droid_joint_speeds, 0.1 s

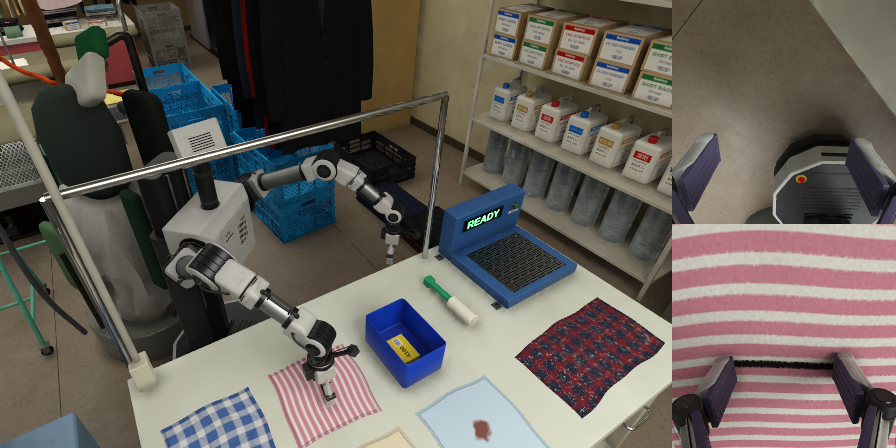R joints 138 28 76 -23 -60 -49, 601 -472 828, 0 0 -100, 66 -75 0, 77. L joints 119 0 68 0 -51 0, 679 248 719, 0 0 -100, 0 -100 0, 96. Torso joints 444. Camera 833 -1102 1890, -22 77 -60, 97 26 -2

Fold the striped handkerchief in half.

[0.01, -0.01, 0.02, -0.02, 0.01, 0.05, 0.28, -0.01, 0.00, -0.02, 0.00, -0.01, 0.00, 0.00, -0.001]
